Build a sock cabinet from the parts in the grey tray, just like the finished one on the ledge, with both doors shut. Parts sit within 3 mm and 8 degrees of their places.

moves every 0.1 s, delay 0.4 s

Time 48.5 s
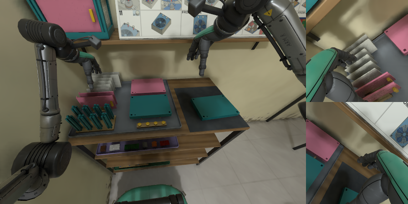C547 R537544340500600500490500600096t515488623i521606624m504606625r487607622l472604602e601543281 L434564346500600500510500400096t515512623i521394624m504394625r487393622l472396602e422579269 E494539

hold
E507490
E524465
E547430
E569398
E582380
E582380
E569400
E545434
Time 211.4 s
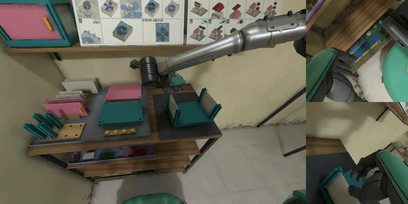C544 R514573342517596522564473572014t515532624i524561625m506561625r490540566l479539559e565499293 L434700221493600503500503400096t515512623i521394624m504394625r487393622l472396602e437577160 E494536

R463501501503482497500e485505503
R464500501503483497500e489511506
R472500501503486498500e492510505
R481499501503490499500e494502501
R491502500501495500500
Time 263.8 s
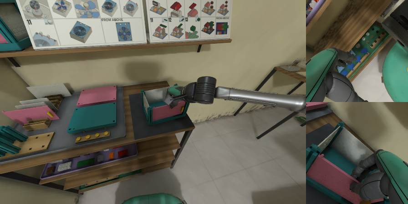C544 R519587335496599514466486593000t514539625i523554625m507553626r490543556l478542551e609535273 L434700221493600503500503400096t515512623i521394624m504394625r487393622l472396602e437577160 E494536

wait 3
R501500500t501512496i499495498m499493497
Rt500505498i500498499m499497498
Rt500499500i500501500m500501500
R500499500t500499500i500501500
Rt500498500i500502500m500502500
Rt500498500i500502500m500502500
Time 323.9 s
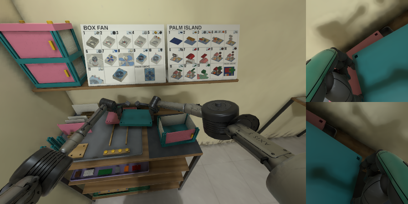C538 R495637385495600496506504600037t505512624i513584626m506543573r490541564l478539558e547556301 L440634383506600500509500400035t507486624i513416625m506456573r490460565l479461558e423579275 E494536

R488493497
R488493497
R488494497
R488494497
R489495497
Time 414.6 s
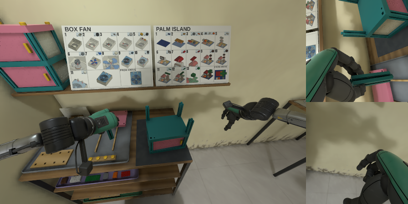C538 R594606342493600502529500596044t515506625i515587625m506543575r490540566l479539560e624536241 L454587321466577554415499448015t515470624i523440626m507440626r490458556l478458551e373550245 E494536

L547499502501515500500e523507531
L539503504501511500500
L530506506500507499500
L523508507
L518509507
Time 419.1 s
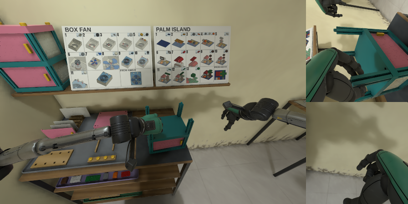C538 R594606342493600502529500596044t515506625i515587625m506543575r490540566l479539560e624536241 L495596324488577563402499482021t514473624i524437625m507437625r490458556l478458551e395563270 E494536

Lr500500504l500501503
Lr499500503
Lr500500502l500500502
Lr500500502l500500502
Lr500500502
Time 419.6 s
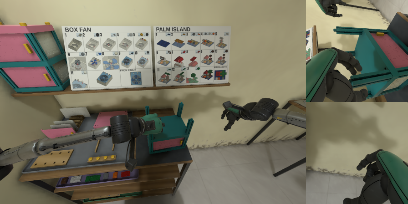C538 R594606342493600502529500596044t515506625i515587625m506543575r490540566l479539560e624536241 L495596324488577563402499482038t515480624i524427625m507427625r490459563l478460556e395563270 E494536

Lr500501501l501500502
Lr500501501
Lt500498500i500502500m500502500
L500497498t500492500i500508500m500508500
L501494496t500488500i500512500m500512500
L502489493t500494500i500506500m500505500
L502485490t500495499i499502499m500503499r500500499l500500499
L498483489500499500500t500491498i499504499m499504498r500500497l500500497
L492484491498497499500t501489497i499506499m499506498
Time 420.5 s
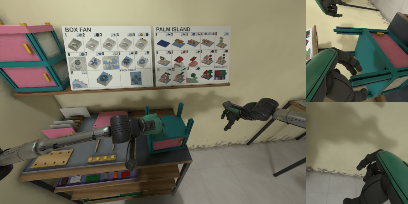C538 R594606342493600502529500596044t515506625i515587625m506543575r490540566l479539560e624536241 L495595324488577563402499482029t515475624i524432625m507431626r490460566l479461560e395562271 E494536

L478487495496494498500r500500497l501500497
L464491501494490498500r500500497l501499498
L453494504493488497500i499507498m500504499l501499498
L449496506492486497500r500500497l500500498
L448499507492485496500l500500498
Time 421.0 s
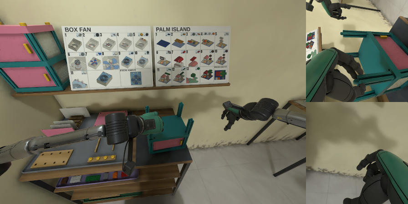C538 R594606342493600502529500596044t515506625i515587625m506543575r490540566l479539560e623536241 L493588319487578561402499480015t515468624i524437625m506438624r490460563l479461557e392559269 E494536

L449502509493485495500t501491498i499507498r500499497l500500498
L450506511494484494500
L450510512494483494500r500499498l500499498
L450512512495482494500
L450512512495482494500
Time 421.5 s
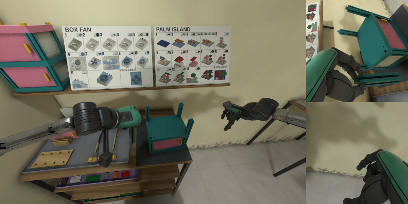C538 R594606342493600502529500596044t515506625i515587625m506543575r490540566l479539560e624536241 L468586322480586547409501458014t515467624i524437625m506440624r490460559l479460554e378553254 E494536

L451512512495483494500r499499499l500499499
L451512512495483493500
L451512512496482493500
L451512513496482494500
L450512513496482494500t501493498m500503499r500499499
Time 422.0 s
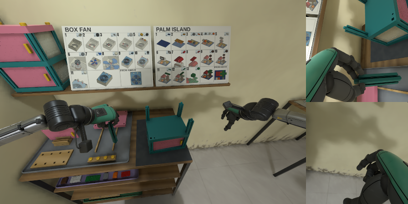C538 R594606342493600502529500596044t515506625i515587625m506543575r490540566l479539560e624536241 L443592327478592531427505432013t515467624i524437625m506439625r490459557l479459551e371548239 E494536

L450512513496483493500t501495499i499506498m500502499r500499500
L450512514496483493500e498494496
L451512516497484494500
L452512520499486495500t501493498i499505499
L453513522500487495500m500503499
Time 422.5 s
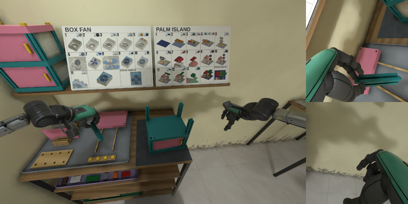C538 R594606342493600502529500596044t515506625i515587625m506543575r490540566l479539560e624536241 L417598333482597517452507412013t515467624i524437625m506439625r490458556l478458551e369544232 E494536

L453514524500487495500t500494498
L454515524500487495500i500501500m500503500
L455514525501488495500t500496499i500502500m500502500
L509496495500503501500t499506502i500498501m500497501r500502510l501503509
Lt499502501i500499500m500499500r500502509l501503508
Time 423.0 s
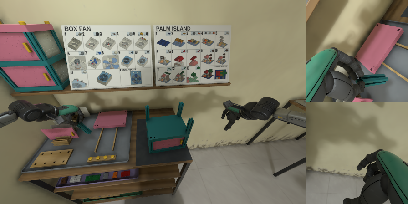C538 R594605342493600502529500596044t515506625i515587625m506543575r490540566l479539560e624536241 L390605344490599509480507402003t516461622i523443624m506442624r490457556l478458551e370545235 E494536

Lt500497499i500502499m500502499r500501503l500501503
L502500498500500501500t500493498r500500497l500500498
L501501500r500500497
Lt499512503i500492502m501492502r500501503l501501503
L500502501500497500500t499519503i501487502m501486502r500500505l500501503
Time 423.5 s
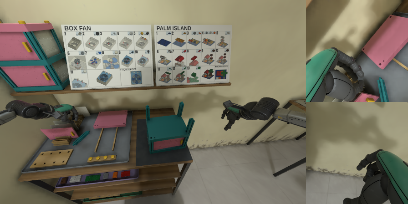C538 R594605342493600502529500596044t515506625i515587625m506543575r490540566l479539560e624536241 L387606345491599509482507402004t516462623i523442624m506442624r490459564l479461558e370546236 E494536

L501503501500494501500i500488501m500488502r500500504l500500502
L503505502499489502500l500499501
L503507504499485502500
L504509506499482502500
L503510506499482503500
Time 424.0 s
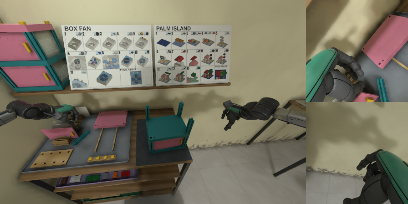C538 R594605341493600502529500596044t515506625i515587625m506543575r490540566l479539560e624536241 L388606345491599508485507401020t515470624i524435625m507434625r490460565l479462558e370546236 E494536

L503509506499481503500
L502509506499481503500
L502509506499481504500
L503509506498481504500
L503509506498481503500e513509522
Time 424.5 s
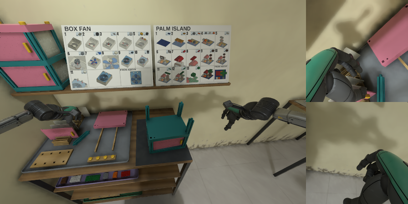C538 R594605341493600502529500596044t515506625i515587625m506543575r490540566l479539560e624536241 L389611348485599502516505401029t515475624i523431625m506431625r490460566l479461559e373551242 E494536

L503509506499482503500
L502509506499482503500
L502511505498482503500
L501512506498481504500
L500515505497482505500
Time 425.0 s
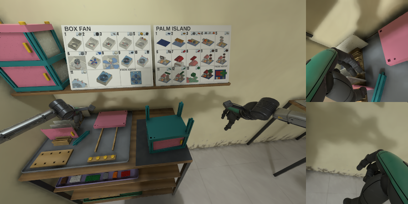C538 R594605342493600502529500596044t515506625i515587625m506543575r490540566l479539560e624536241 L390616350481598495545504411029t515475624i523431625m506431625r490460566l479461559e379557253 E494536

L498518505496483505500
L496520504494483505500
L495522504494483506500
L495522504494484506500
L496522504495487505500
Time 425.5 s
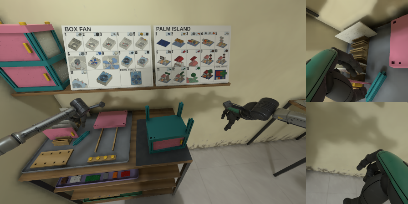C538 R594606342493600502529500596044t515506625i515587625m506543575r490540566l479539560e624536241 L390622353478596484571505430029t515475624i523431625m506431625r490460566l479461559e390563264 E494536

L496522504496490504500
L495522503498494502500
L495520502500498501500
L496515501
L498510501
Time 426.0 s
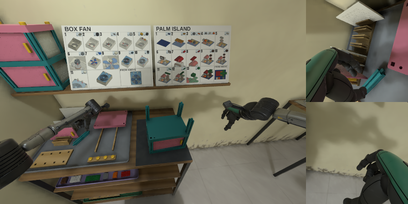C538 R594606342493600502529500596044t515506625i515587625m506543575r490540566l479539560e624536241 L387635354476591467588506453029t515475624i523431625m506431625r490460566l479461559e408567277 E494536

hold
hold
hold
hold
L498501500
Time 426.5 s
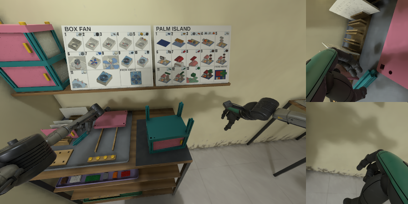C538 R594605342493600502529500596044t515506625i515587625m506543575r490540566l479539560e624536241 L386642355476591466589506454029t515475624i523431625m506431625r490460566l479461559e414568280 E494536

L497503501
L496504501
L497504502
L496504502500499500500
L497504502
L498504500
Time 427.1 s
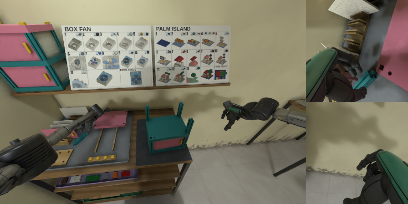C538 R594606342493600502529500596044t515506625i515587625m506543575r490540566l479539560e624536241 L385643355476591466589506454029t515475624i523431625m506431625r490460566l479461559e415569280 E494536

L499505500
L499505500
L500505500
L500505499
L500505500
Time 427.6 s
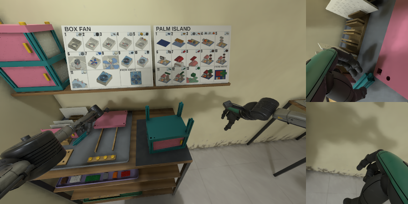C538 R594606342493600502529500596044t515506625i515587625m506543575r490540566l479539560e624536241 L383645356477591466589506455029t515475624i523431625m506431625r490460566l479461559e420568282 E494536

L500505500
L500504500
hold
L500500500
hold
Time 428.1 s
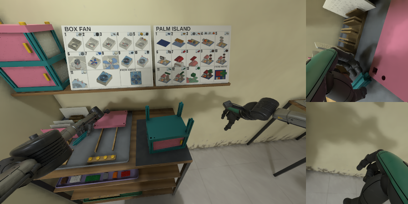C538 R594605342493600502529500596044t515506625i515587625m506543575r490540566l479539560e624536241 L383648356477591466589506455029t515475624i523431625m506431625r490460566l479461559e426568284 E494536

Li501500501
hold
hold
Li501499500
Lt500497500i500504500m500504500
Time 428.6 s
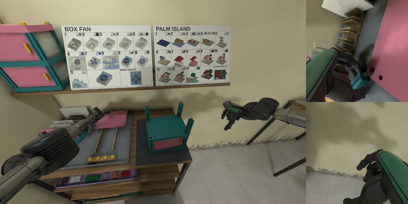C538 R594606342493600502529500596044t515506625i515587625m506543575r490540566l479539560e624536241 L383648356476591466589507455028t515475624i523432625m506431625r490460566l479461559e428567285 E494536

L501500500t500495500i500506500m500505500
Lm500505500
Lt500496500i500507499m500505500
Lt500496500i500507499m500505500
Lt500501500i500504500m500505500
Lt500497499i500501499m500501499
Lt501492498i499503499m500502498r500500499l500500499
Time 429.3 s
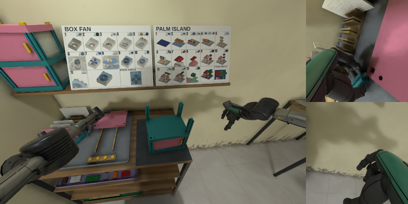C538 R594606342493600502529500596044t515506625i515587625m506543575r490540566l479539560e624536241 L384648356476591466589507455018t515471624i524437626m506437626r490460566l479461559e428567284 E494536

Lt502487496i499504498m500503497r500500497l500500497
Li499505499m500505498
Lt501489497i499506498r500500497l501500497
Lt501491498r500500497l501499498
Lt501490498l501499498
Lt500493499i499504499m500504499r500500497l500500498
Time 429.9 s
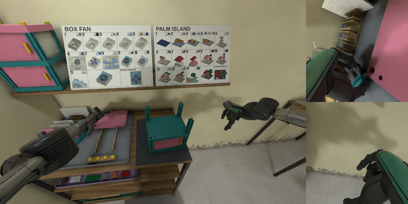C538 R594606342493600502529500596044t515506625i515587625m506543575r490540566l479539560e623536241 L384648356476591466589507455015t515469624i524439625m506438625r490460563l479461557e428567284 E494536

Lt501492498l500500498
L500500500t501490497m500504498r500499497l500500498
L500499500t501492498m500503499l500499498
L500498500r500499498
L501496500r500499499l500499499
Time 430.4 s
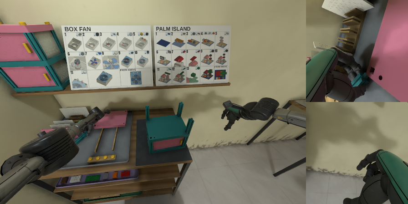C538 R594606342493600502529500596044t515506625i515587625m506543575r490540566l479539560e624536241 L384648356476591466589506455016t515470624i523440625m506439625r490460560l479460554e428567284 E494536

L502494499500501500500m499504498
L502492498
L503491497i500504499r499499499
L507487497
L509485496
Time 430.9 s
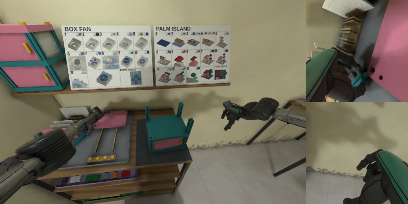C538 R594606342493600502529500596044t515506625i515587625m506543575r490540566l479539560e624536241 L384647356476591466589507455016t515470624i523439626m506438626r490458557l479459551e422568282 E494536

L510483495
L510483494t500491497i499505498m500505498
L509486495t500492498m500504499
L506490497t500491498r500499499
L503495499t501492498i500504499
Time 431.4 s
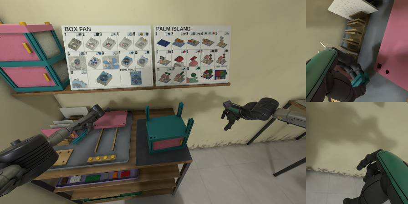C538 R594606342493600502529500596044t515506625i515587625m506543575r490540566l479539560e624536241 L387641355476591467589507454016t515470624i524439626m506439625r490458556l478459551e412569278 E494536

Li500503499m500504498
hold
hold
L502497499501501499500
L504494497503502498500
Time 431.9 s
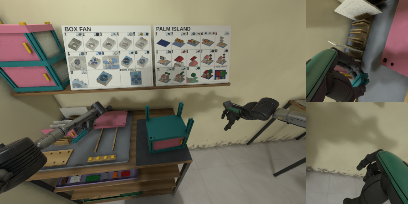C538 R594606342493600502529500596044t515506625i515587625m506543575r490540566l479539560e624536241 L390636353476591467589507454015t515470624i524440625m506438626r490457556l478459551e408569276 E494536

L506490494505504496500
L509487491508506493500
L512483489510508491500
L514480487512509491500t501491498i499505499m500505498
L514479487513509490500t501490498m500506498
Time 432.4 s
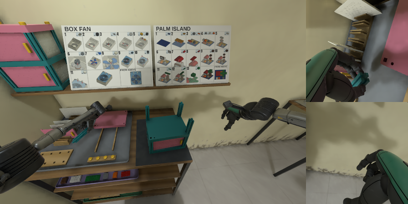C538 R594606342493600502529500596044t515506625i515587625m506543575r490540566l479539560e624536241 L391634352477592469588506453015t515470624i524440625m506438625r490457556l478459551e403569273 E494536

L515479486513509489500t501489497e469490468
L515479487512510489500
L515479487512510490500
L514479487512509490500
L514479487513509489500
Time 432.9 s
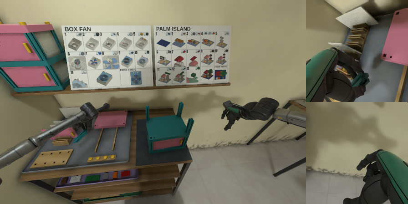C538 R594606342493600502529500596044t515506625i515587625m506543575r490540566l479539560e624536241 L399624347491599494580504440015t515470624i524440625m507439626r490457556l478459551e387567258 E494536

L516480487512510489500
L520480488511510488500
L524482488510509487500
L528482489509509487500
L531483489508510486500
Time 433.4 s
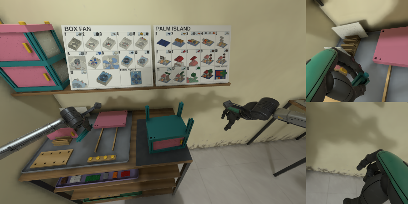C538 R594605342493600502529500596044t515506625i515587625m506543575r490540566l479539560e624536241 L407614341507599514570505429015t515469624i524440626m507438626r490457556l478459551e375559242 E494536

L534483490507510486500
L535483490507510485500t502491497m499506497
L535483490507510485500t502492498
L535484490507510485500t502491497
L535483491507510486500t501489497
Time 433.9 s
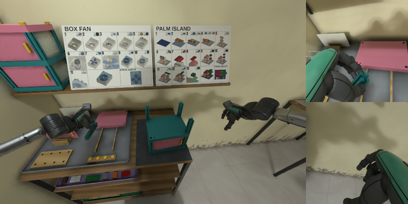C538 R594605342493600502529500596044t515506625i515587625m506543575r490540566l479539560e624536241 L424604335535590527557503418015t515469624i524440626m507438626r490457556l478459551e371553232 E494536

L535483490507510486500
L535484490507510485500
L535485491507510486500
L535486492507509487500e501505502
L535489493506508488500t500491498m500504498
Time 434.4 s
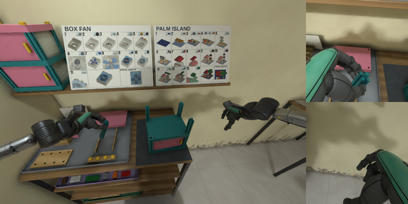C538 R594605342493600502529500596044t515506625i515587625m506543575r490540566l479539560e624536241 L441596331559576529544501410015t516470624i524440626m506439625r490457556l478459551e370550229 E494536

L534493495504506490500t500493499i499504499m500503499
L534496497503504492500
L535497498502503493500
L535498498501502494500
L534500498501502494500
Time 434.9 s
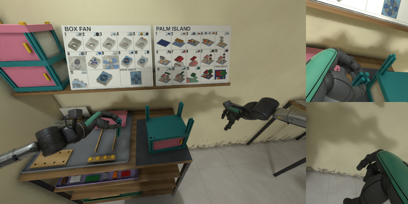C538 R594605342493600502529500596044t515506625i515587625m506543575r490540566l479539560e624536241 L462588326579555525528503404015t515470624i524440626m506439625r490457556l478459551e371555230 E494536

L533500498501502494500
L532500498501502495500
L529501499501502496500e516521511
L524503500501501497500e515517509
L517504500
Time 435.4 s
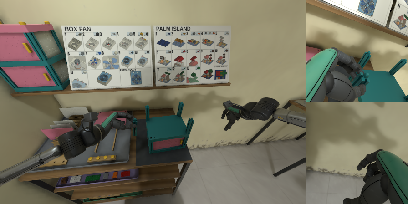C538 R594605342493600502529500596044t515506625i515587625m506543575r490540566l479539560e624536241 L478587325586546523525503403015t515470624i524440626m506439625r490457556l478459551e379569236 E494536

L512505500500500499500
L507504500
L504503500
hold
hold
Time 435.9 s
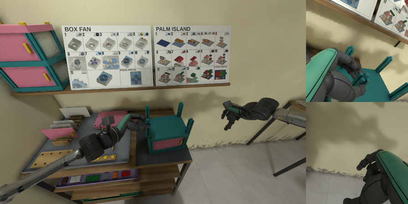C538 R594606342493600502529500596044t515506625i515587625m506543575r490540566l479539560e623536241 L491589325589541522523502403015t515470624i524440626m506439625r490457556l478459551e386578240 E494536

hold
L500504500499499499500
L500507500499497499500
L500506500499497499500
hold
L500500500
